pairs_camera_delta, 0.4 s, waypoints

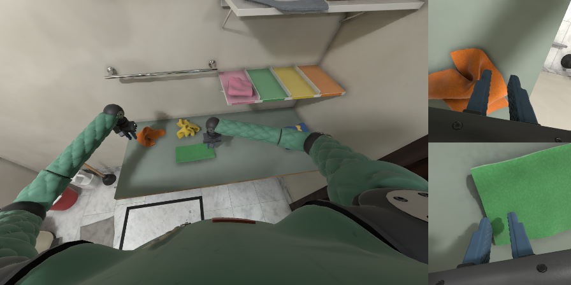R -23 26 952, -9 58 81, -98 10 -18, 22. L -512 -32 898, -1 58 82, -99 12 -9, 22. Base. Head -9 54. Camera 1602, 0 -58 -82

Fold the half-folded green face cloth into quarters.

R: position x=+6 y=+12 z=+16 rotation rx=-0.1 ry=-0.6 rz=-0.1 grip=+16 | L: position x=+0 y=+0 z=+0 rotation rx=+0.3 ry=+0.1 rz=+0.0 | base forward=+0 left=+0 turn_left=+0.0 | head pan=-0.1 tilt=-0.1
